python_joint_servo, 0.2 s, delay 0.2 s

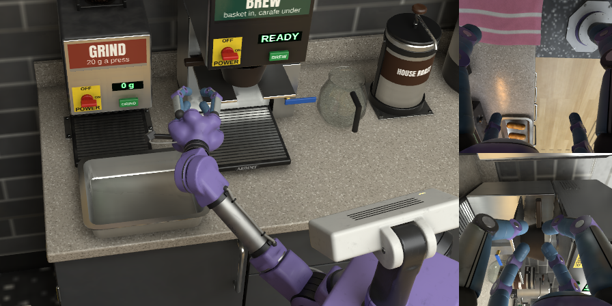R joints 22 4 106 94 77 -108, 690 -499 299, 55 -83 -1, -60 -41 69, 37, tips 0 -29 178, 28 0 178, 0 28 178, -28 0 178. L joints -5 133 120 -75 77 -88, 444 406 253, 0 0 -100, 0 -100 0, 195, tips 0 110 179, 110 0 179, 0 -110 179, -110 0 179. Camera -92 760 1498, 35 -65 -68, -85 -52 6
right.servo_j([0.379, 0.063, 1.856, 1.644, 1.352, -1.888])
right.gripper.move(0.037)
right.move_thumb(0.000, -0.029, 0.178)
right.move_index(0.028, 0.000, 0.178)
right.move_middle(0.000, 0.028, 0.178)
right.move_ring(-0.028, 0.000, 0.178)
left.servo_j([-0.088, 2.325, 2.097, -1.307, 1.345, -1.535])
left.gripper.move(0.195)
left.move_thumb(0.000, 0.110, 0.179)
left.move_index(0.110, 0.000, 0.179)
left.move_middle(0.000, -0.110, 0.179)
left.move_ring(-0.110, 0.000, 0.179)

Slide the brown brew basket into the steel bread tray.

right.servo_j([0.434, 0.011, 1.782, 1.525, 1.383, -1.880])
right.gripper.move(0.041)
right.move_thumb(0.000, -0.030, 0.179)
right.move_index(0.030, 0.000, 0.179)
right.move_middle(0.000, 0.030, 0.179)
right.move_ring(-0.031, 0.000, 0.179)
left.servo_j([-0.088, 2.323, 2.096, -1.308, 1.346, -1.535])
